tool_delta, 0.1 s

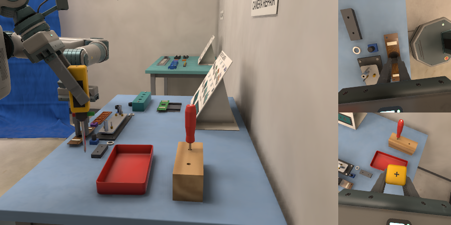R -205 170 687, 51 86 9, 16 0 -99, 42. L -316 378 995, 0 100 0, -100 0 10, 19. Camera 402, 0 30 96, 100 0 0

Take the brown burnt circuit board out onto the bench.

R500500499500500500490 L502502509500500500481
